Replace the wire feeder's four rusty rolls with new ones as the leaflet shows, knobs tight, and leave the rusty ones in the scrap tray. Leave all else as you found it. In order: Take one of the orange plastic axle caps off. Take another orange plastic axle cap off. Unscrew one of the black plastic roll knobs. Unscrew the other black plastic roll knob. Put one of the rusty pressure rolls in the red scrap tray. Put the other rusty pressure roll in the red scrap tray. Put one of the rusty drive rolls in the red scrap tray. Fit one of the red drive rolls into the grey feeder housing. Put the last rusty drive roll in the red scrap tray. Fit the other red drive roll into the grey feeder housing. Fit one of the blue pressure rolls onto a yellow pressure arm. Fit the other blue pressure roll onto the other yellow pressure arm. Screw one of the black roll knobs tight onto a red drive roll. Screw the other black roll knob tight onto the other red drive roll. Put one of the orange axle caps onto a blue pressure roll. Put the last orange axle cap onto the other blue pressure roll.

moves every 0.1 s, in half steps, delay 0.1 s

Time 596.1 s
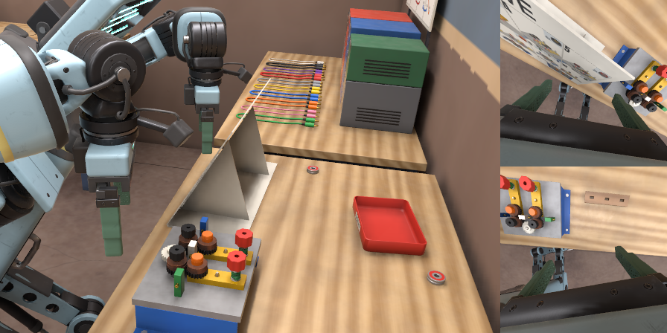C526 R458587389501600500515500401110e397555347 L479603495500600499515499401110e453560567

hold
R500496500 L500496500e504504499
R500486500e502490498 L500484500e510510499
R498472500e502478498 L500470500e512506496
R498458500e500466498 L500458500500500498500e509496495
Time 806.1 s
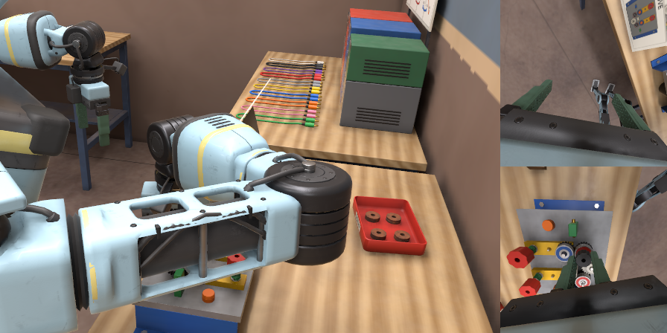C526 R472628430499600500400499492026e517565368 L414610510500600500562500422110e337561508

R500500500500524500500
R500500500500566500500e503496497
R500500500500594500500
R500500500500602500500
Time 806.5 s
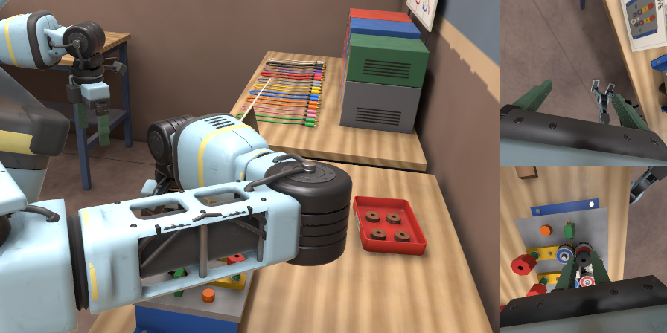C526 R472628430499600500401499515026e517565368 L414610510500600500562500422110e337561508

R500500500500602500500
R500500500498602499500e499498502
R500500500498604499500
R500500500499604497500
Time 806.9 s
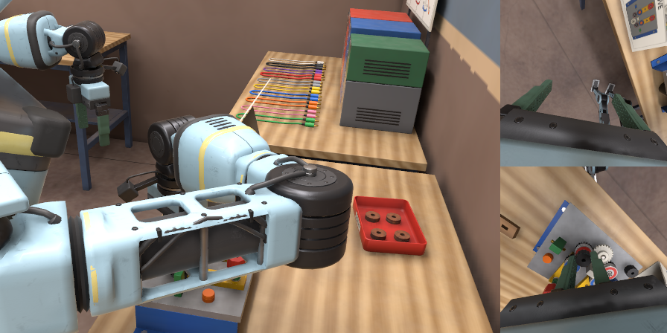C526 R472628430498600500439499579026e517566367 L414610510500600500562500422110e337562508

R500500500498604499500
R500500500498604499500e499500502
R500500500498602499500
R500500500498602499500
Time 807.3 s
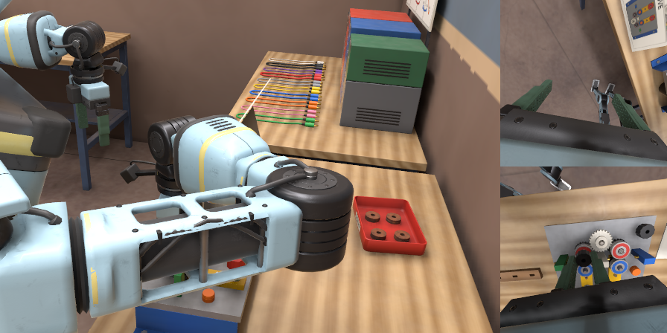C526 R472628430498600500513500599026e517566367 L414610510500600500562500422110e337562508

R500500500498604499500e497500503
R500500500498604499500
R500500500498602499500
R500500500498602499500e499502504
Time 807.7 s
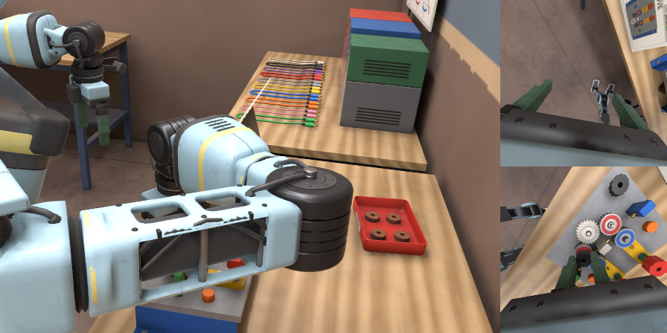C526 R472628430499600500579501561026e517567367 L414609510500600500562500422110e337561507

R500500500498602499500
R500500500498604499500
R500500500498604499500e499504502
R500500500498602499500
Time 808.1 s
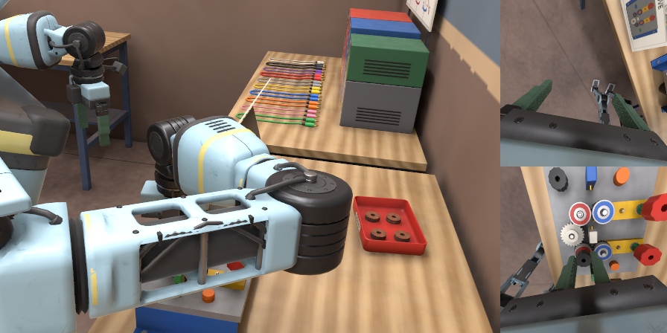C526 R472628430499600500599501488026e517568367 L414610510500600500562500422110e337561508

R500500500498604499500
R500500500498604499500e500502500
R500500500498604499500
R500500500499604497500
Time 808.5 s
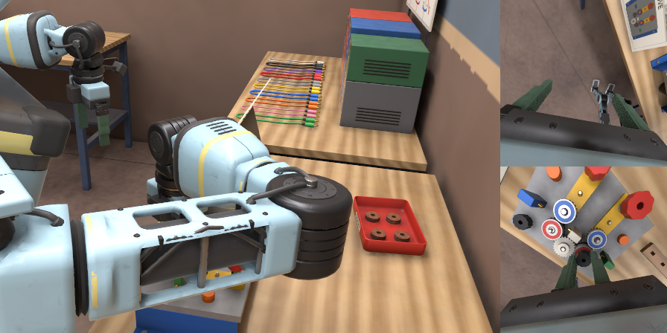C526 R472628430498600500563501422026e517569367 L414610510500600500562500422110e337561508

R500500500499602497500e499502502
R500500500498604499500
R500500500498604499500
R500500500498604499500e499504502
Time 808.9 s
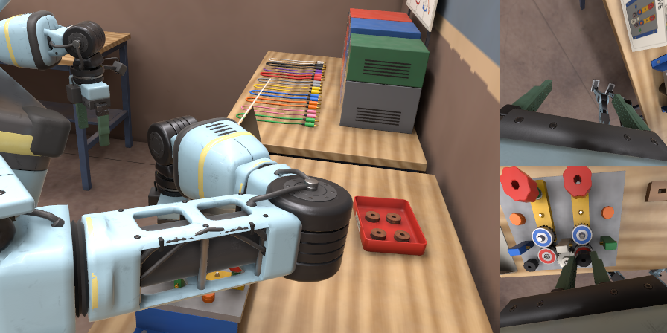C526 R472628430499600500490500401026e517570367 L414610510500600500562500422110e337561508

R500500500498580499500
R500500500498538499500
hold
hold
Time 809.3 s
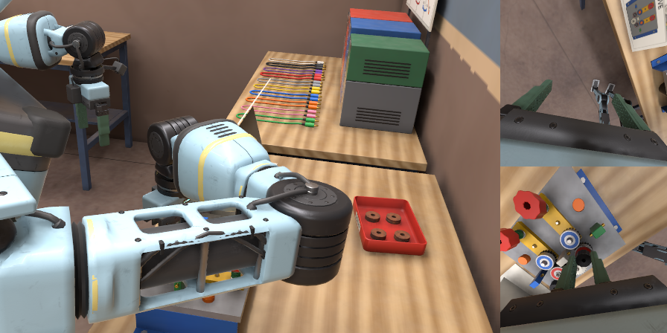C526 R472628430499600500438499421026e517571367 L414610510500600500562500422110e337562508

R500500500498500499510
R500500500498500499508
hold
hold
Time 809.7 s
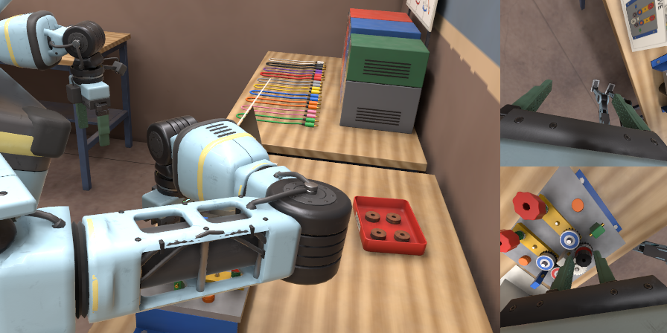C526 R472628430499600500438499422034e517571367 L414610510500600500562500422110e337562508

R500500500499492502500
R500500500499452502500
R500500500500412500500
R500500500502394501500e500488500
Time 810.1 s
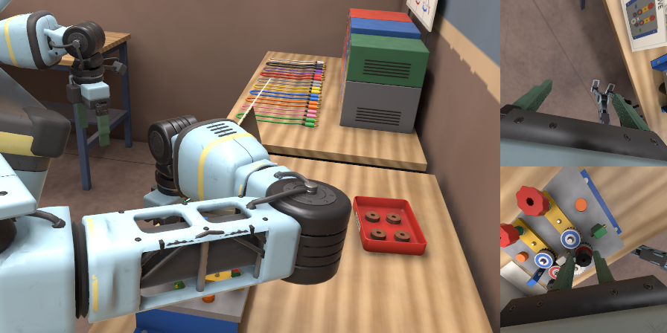C526 R472628430498600499451499413034e517571367 L414610510500600500562500422110e337562508

R500500500501390503500
R501500498499390502500
R501500498500390500500
R500498500502390501500e500490500
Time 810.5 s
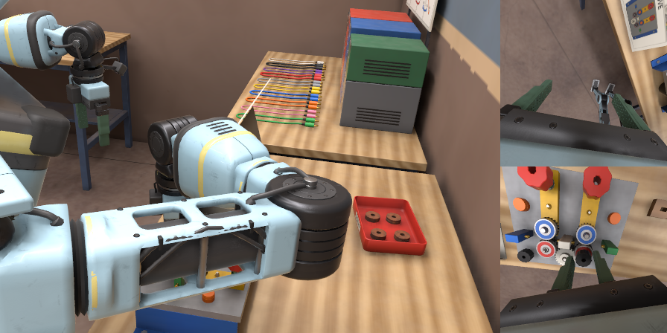C526 R472628429498600499530500405034e517570367 L414610510500600500562500422110e337561508

R499500502501390503500
R500500500499390502500
R500500500500390500500
R500498500502390501500e499490504
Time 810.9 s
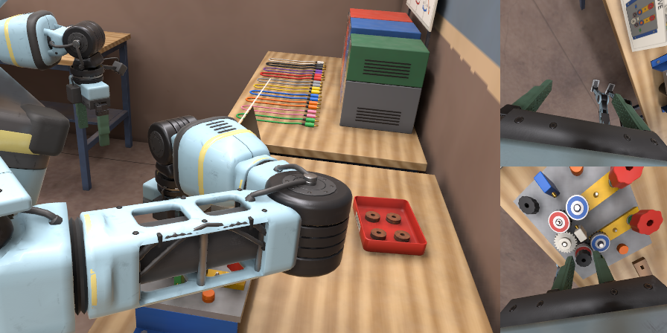C526 R472628430498600499591501458034e517569367 L414610510500600500562500422110e337561507

R500500500500388500500
R500500500500390500500
R500500500499390502500
R500500500499390502500e500494500
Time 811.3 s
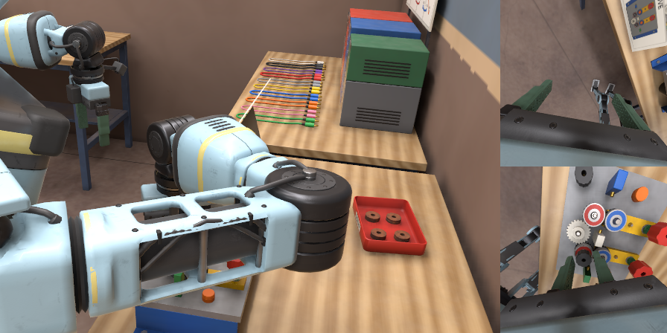C526 R472628430499600499592501539034e517567368 L414610510500600500562500422110e337561508

R500500500502390501500
R500498500502390501500
R500500500499390502500
R500500500499390502500e502492501
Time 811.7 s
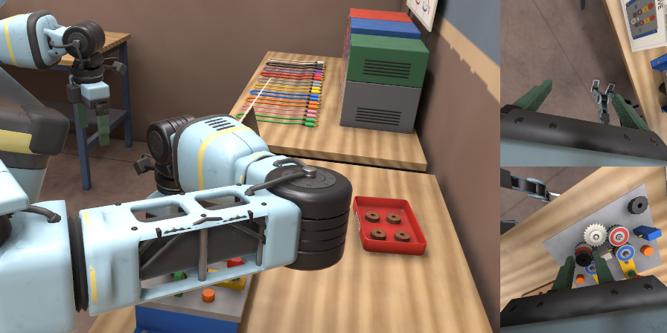C526 R472627430499600500533501594034e517567367 L414610510500600500562500422110e337561507

R500500500502388501500
R500498500502390501500
R500498500500390500500
R500500500500390500500e499494502
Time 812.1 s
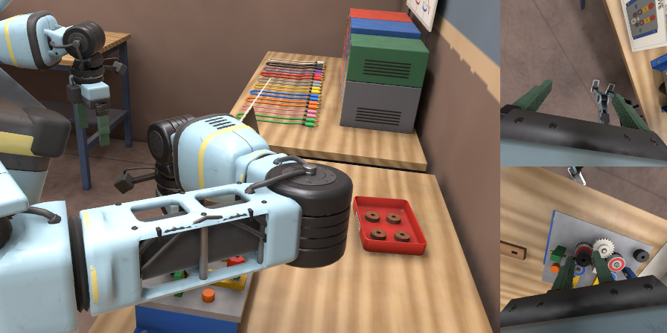C526 R472627430499600500452500588034e517566367 L414610510500600500562500422110e337562508

R500500500499390502500
R500498500501388503500
R500500500501396503500e501496498
R500500500500436500500
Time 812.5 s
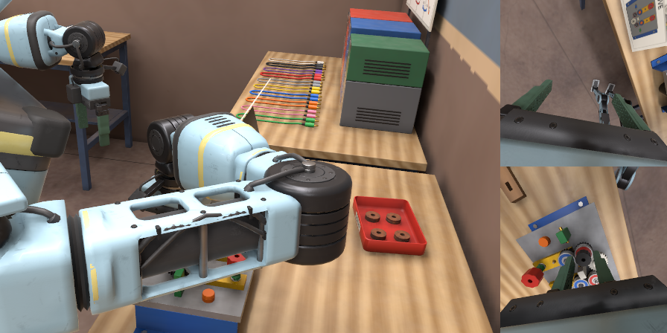C526 R472627430499600499403499524034e517565368 L414610510500600500562500422110e337562508

R500500500500478500500
R500500500500496500500
hold
R500500500
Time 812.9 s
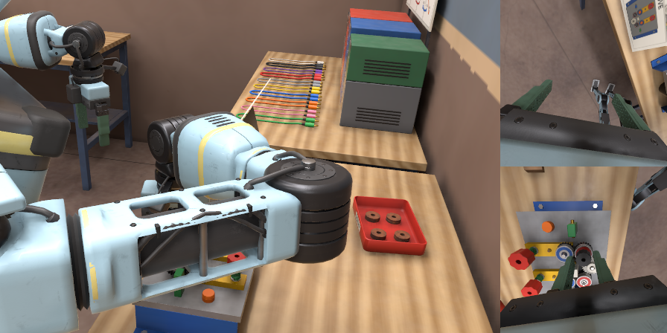C526 R472627430499600499400499495034e517565368 L414610510500600500562500422110e337562508

R500500500500502500466
hold
R500500500500500500500
hold
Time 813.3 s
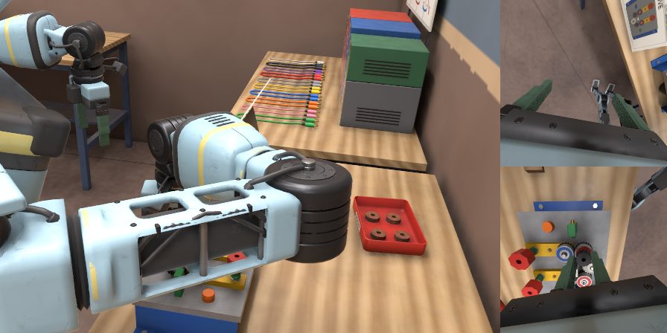C526 R472627430499600499400499495027e517564368 L414610510500600500562500422110e337561508

R500500500500508500500
R500500500500546500500
R500500500501588498500
R500500500501608498500e500500500
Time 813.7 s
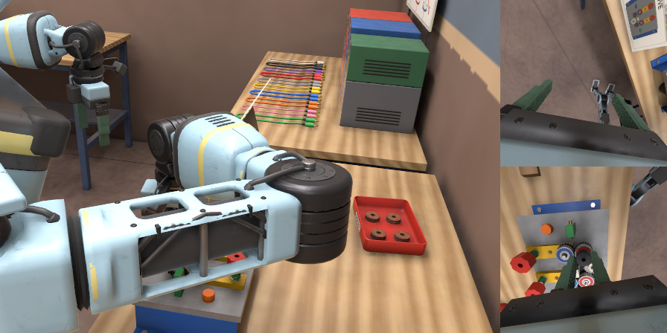C526 R472627430499600499400499510026e517565368 L414610510500600500562500422110e337561508

R500500500501610498500
R500500500499610497500
R500500500499610497500e499500502
R500500500499610497500
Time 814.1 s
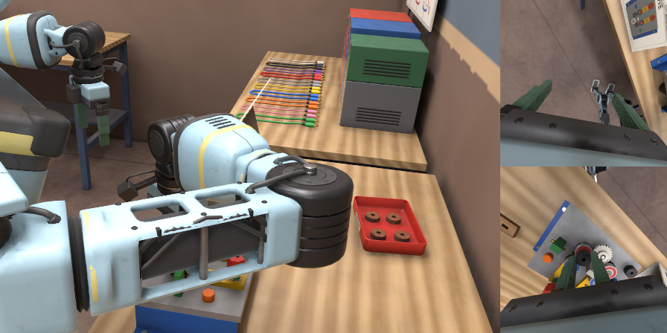C526 R472627430498600500439499579026e517566367 L414610510500600500562500422110e337562508

R500500500499610497500
R500500500498612499500e499500502
R500500500498612499500
R500500500498610499500
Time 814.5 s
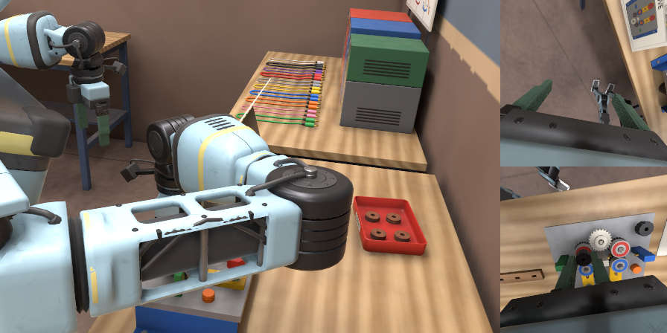C526 R472627430499600501518500598026e517566367 L414610510500600500562500422110e337562508

R500500500498612499500
R500500500500612500500e500502500
R500502500500610500500
R500502500500610500500
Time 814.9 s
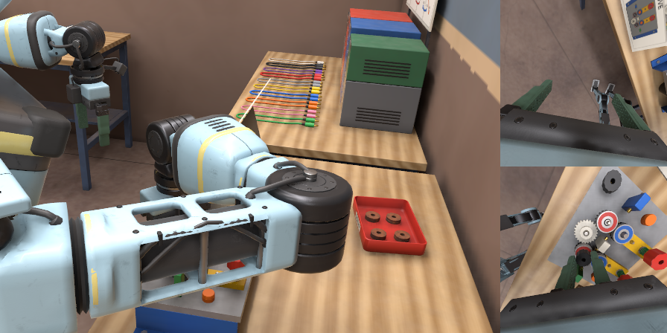C526 R472627430499600500585500553026e517567367 L414610510500600500562500422110e337562508

R500502500500610500500e500502500
R500502500500612500500
R500502500500612500500
R500502500500610500500
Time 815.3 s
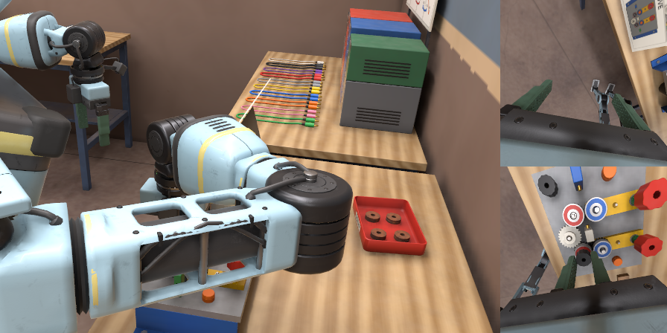C526 R472627430499600500596501473026e517568367 L414610510500600500562500422110e337562508

R500502500500610500500e500502500
R500502500500612500500
R500502500500612500500
R500500500501612498500
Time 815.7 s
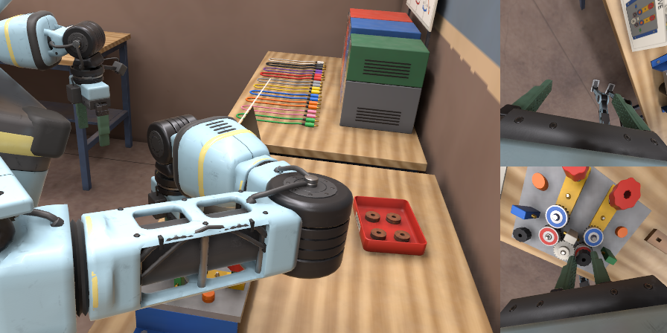C526 R472627430499600500545501411027e517569367 L414610510500600500562500422110e337562508

R500500500501614498500e497504501
R498500499500612500500
R500500500500606500500
R500502500500568500500
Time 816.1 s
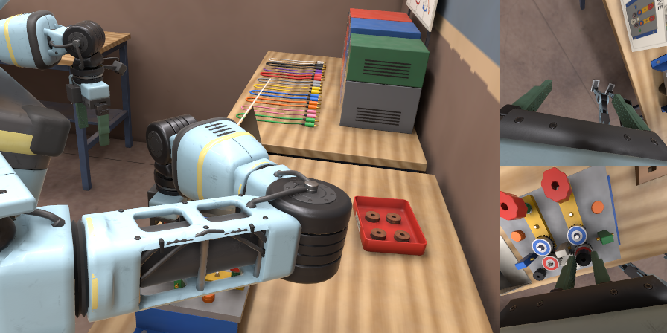C526 R472627430499600500465500406028e517571367 L414610510500600500563500422110e337561507

R500502500500526500500e500496500
hold
hold
R501502498500504500512
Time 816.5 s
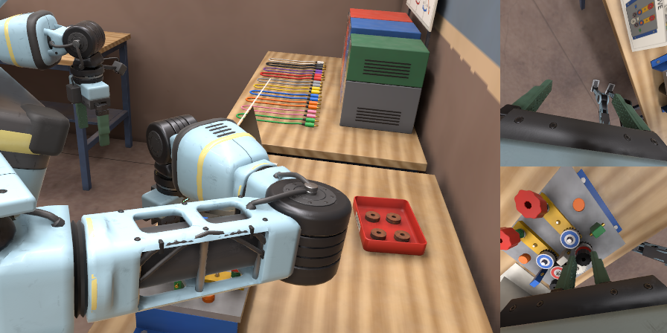C526 R472627430499600500440500420026e517571367 L414610510500600500562500422110e337561507

hold
hold
hold
R499496502
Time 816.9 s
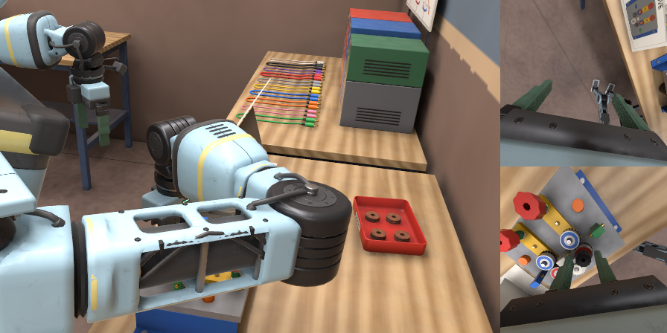C526 R472628429499600500439500421038e517571367 L414610510500600500562500422110e337561508

R499484502
R499470502500492500500
R500472506498458499500
R500480515498420499500
